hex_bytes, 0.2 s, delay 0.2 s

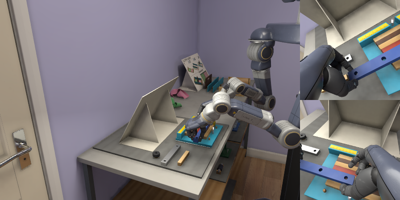R 261 499 1108, -25 85 -47, -88 0 48, 26, tips 15 18 124, 15 75 125, 6 43 74, -10 41 64, -22 40 58. L 188 518 969, 8 98 15, 88 0 -47, 9, tips 15 -29 124, 15 -62 126, 7 -45 63, -10 -43 56, -22 -42 51. Base. Camera 596, -1 32 95, 100 4 0

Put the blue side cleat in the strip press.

76087B6C881A7DB7D1B908008008008008008008008008008007F480180080080080D8077F1800800800FFF800800800800800800800800800800800800800800800800800800
